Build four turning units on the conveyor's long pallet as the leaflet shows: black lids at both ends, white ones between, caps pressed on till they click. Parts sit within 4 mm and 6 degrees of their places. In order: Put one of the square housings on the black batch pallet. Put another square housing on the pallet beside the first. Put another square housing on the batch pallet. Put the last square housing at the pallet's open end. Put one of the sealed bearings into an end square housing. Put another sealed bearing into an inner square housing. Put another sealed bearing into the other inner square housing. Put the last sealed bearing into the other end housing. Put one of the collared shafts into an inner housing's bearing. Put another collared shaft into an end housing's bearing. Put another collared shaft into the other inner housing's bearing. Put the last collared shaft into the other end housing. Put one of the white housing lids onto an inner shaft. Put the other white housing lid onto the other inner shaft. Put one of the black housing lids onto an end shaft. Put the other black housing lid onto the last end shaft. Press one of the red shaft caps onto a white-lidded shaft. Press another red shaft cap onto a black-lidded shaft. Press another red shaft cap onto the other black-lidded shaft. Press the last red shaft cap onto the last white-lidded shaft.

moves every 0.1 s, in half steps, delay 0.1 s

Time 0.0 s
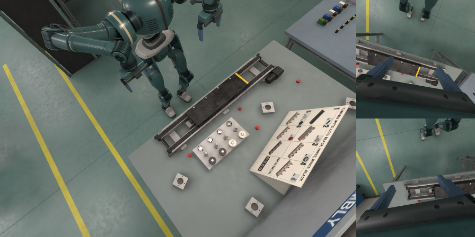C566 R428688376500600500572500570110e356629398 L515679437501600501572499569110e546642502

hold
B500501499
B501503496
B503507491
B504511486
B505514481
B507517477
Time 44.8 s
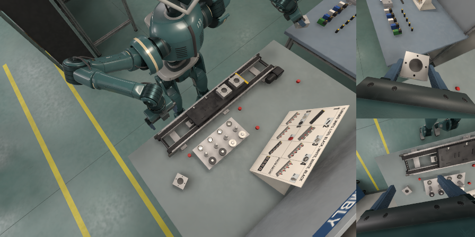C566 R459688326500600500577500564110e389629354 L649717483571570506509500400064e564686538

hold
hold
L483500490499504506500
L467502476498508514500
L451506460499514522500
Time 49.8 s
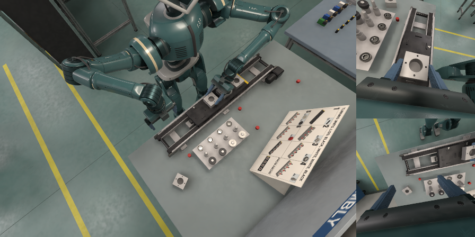C566 R459688326500600500577500564110e389628354 L514737374444570455437500578064e596677449

hold
hold
L504506499
L506514497
L504514499
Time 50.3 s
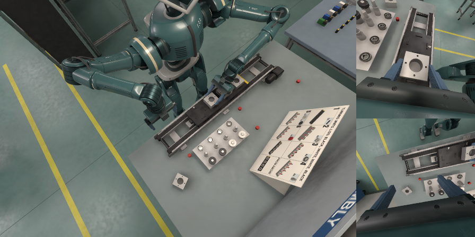C566 R459688326500600500577500564110e389628354 L515739373444570455437499578064e596678449

L500510500
L500506502
L500504500
L502502500
hold
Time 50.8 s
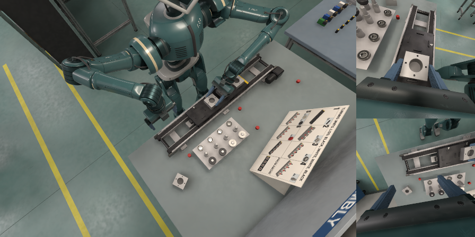C566 R459688326500600500577500564110e389628354 L515741373444569455437500578064e596679449

hold
hold
L500500500500500500516
hold
hold
hold
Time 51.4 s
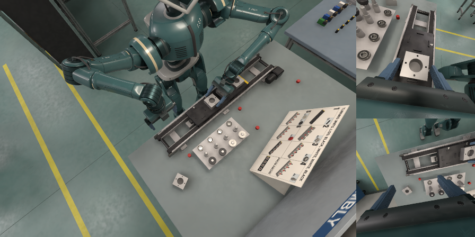C566 R459688326500600500577500564110e389628354 L515741373444569455437500578080e596679450

hold
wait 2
R497498494500506498500
R492498487499514496500
R485496476499522494500
R478494467499532492500
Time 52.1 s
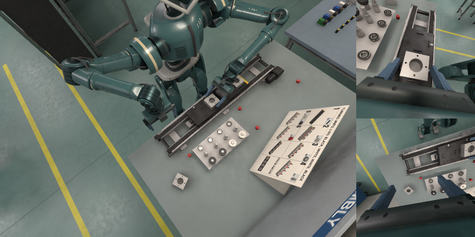C566 R457688323503600500582498557110e387630354 L515741373444569455437500578080e596679450

R473496460501540490500
R467498454502548486500e469542506
R460502447504556484500e465550504 Le500494496
R455508442506562485500e466556502
R453518442510566483500e470558498
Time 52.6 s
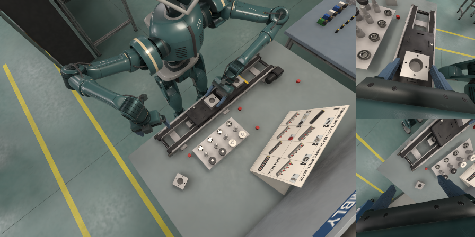C566 R447688311515599498598485513110e379641356 L515741373444569455437500578080e596678449

R455528442514570484500e474566495
R459536443516572484500e481572490
R466550445522572487500e488574486
R476558449526570487500e498574480
R488566452527570491500e507576473
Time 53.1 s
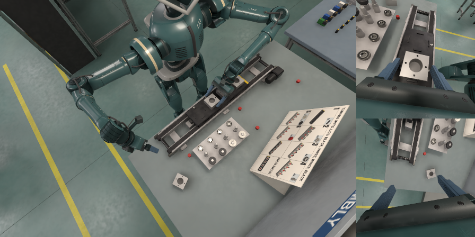C566 R437699297530596501581476447110e375661352 L515741373444569455437500578080e596678449

R504570454529568493500e521572464
R519570458531564498500e531568460
R531568461532560504500e544562455
R543562465529556508500e554548452
R553552466525552511500e558530455
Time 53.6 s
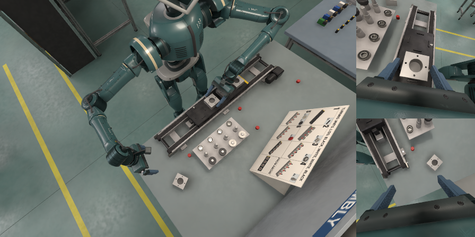C566 R443717286533594510537497407110e384678342 L515741373444570455437500578080e596678449

R556542469520548517500e564520455
R558530471516546520500e568508456
R556518473511542522500e567502462
R552506470507540521500e567492466
R548496472501538522500e564484470
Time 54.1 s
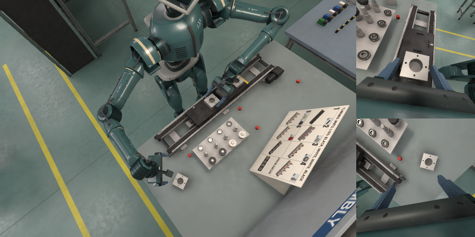C566 R458724278521597513495514401110e403680330 L515741373444569455437500578080e596678449

R542488471497536522500e557476477
R536482472496532520500e553474482
R527478475494528517500e546470484
R523476479492526517500e540472489
R517476480490522513500e529480492
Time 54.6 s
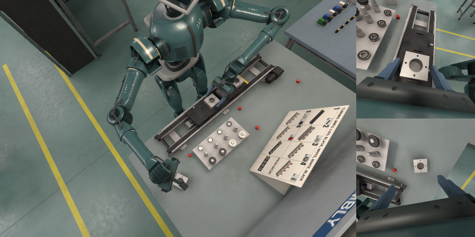C566 R467719271506600505465506407110e417673325 L515741373444569455437499578080e596679449

R512478485493516509500e525484495
R507486489495510507500e518486498
R505490493496506503500
hold
hold
